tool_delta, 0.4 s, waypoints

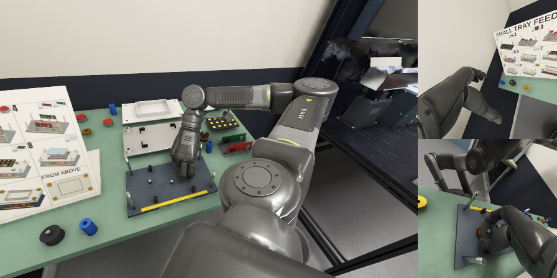R -13 451 343, -1 100 -1, -16 -1 -99, 28, tips 15 25 124, 24 68 125, 6 68 125, -10 42 56, -22 42 51. L -463 173 -26, 0 100 0, 92 0 -39, 96, tips 15 12 123, 21 -106 124, 4 -106 125, -13 -107 122, -28 -104 102. Base. Head -67 40. Camera 487, 7 67 74, 99 -11 0

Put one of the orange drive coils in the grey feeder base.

R500500498500500500507t500497500i500504500m500504500r500500500l500500500 L500500500 B500500500
